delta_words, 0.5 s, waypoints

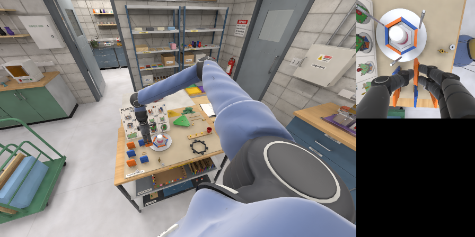R -238 737 599, 0 100 -1, 31 -1 -95, 5, tips 0 -13 176, 15 14 178, -15 15 177. Base. Camera 1755, 0 65 76, 100 0 0

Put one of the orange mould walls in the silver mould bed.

R right 88 up 46 away 48 tipnear 1 cw 1 close 5t500512495i500490496m500491496 B500500500
